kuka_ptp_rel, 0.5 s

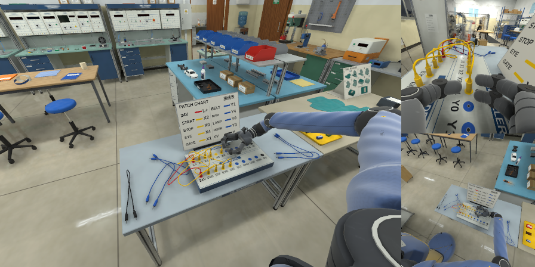R joints 72 68 -101 78 -31 68 122, 730 -446 80, 1 96 -30, 100 -1 0, 21, tips 0 -22 159, 15 21 160, -15 21 160. Torso joints 723. Base. Head -23 38. Camera 135 -43 751, 72 -30 -62, -39 -92 0

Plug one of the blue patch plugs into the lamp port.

PTP_REL {A1 10.87, A2 3.00, A3 -1.16, A4 -0.10, A5 -20.02, A6 -1.45, A7 -10.27}
GRIP(20.7)
